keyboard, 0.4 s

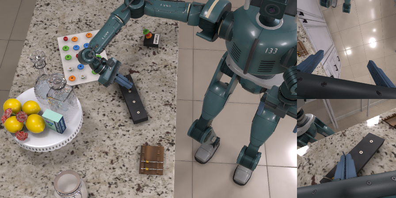R -76 1452 1063, 78 57 -25, -30 0 -95, 2. L 410 1173 726, 0 100 0, 84 0 -54, 110. Base. Camera 1526, 0 83 56, 100 0 0

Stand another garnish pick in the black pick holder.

R> f3 x2
